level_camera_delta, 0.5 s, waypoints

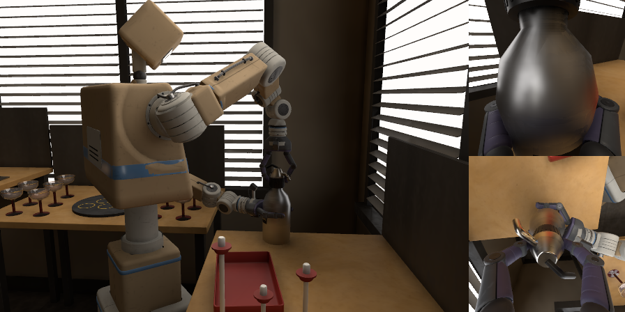R 145 283 1181, 0 100 -1, -97 0 24, 44, tips 0 -30 145, 0 30 146. L 175 397 1165, 86 -1 -51, -51 0 -86, 61, tips 0 44 145, 0 -34 144. Base. Camera 1286, 0 17 99, 100 1 0

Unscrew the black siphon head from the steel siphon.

R500499500500376500485t500535485i500450473 L500500500501500501485t500459488i500550481 B500500500
